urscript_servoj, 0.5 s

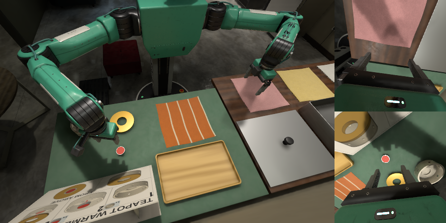R joints 93 57 -86 92 -88 97 -125, 618 -373 140, -1 0 -100, -33 -94 0, 62. L joints 88 73 -79 123 95 -98 -39, 458 357 136, 0 0 -100, 100 0 0, 110. Torso joints 530. Base. Camera 877 -215 711, -51 15 -85, 22 97 4
servoj([1.6268, 0.9865, -1.4955, 1.6117, -1.5337, 1.6953, -2.1787]) # right
rq_move(112) # right
servoj([1.5443, 1.2745, -1.3773, 2.1517, 1.6538, -1.7109, -0.6875]) # left
rq_move(0) # left
set_torso([0.530])
set_base([0.000, 0.000, 0.0000])

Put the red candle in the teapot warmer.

servoj([1.5442, 0.9584, -1.5172, 1.6107, -1.5834, 1.6032, -1.7911]) # right
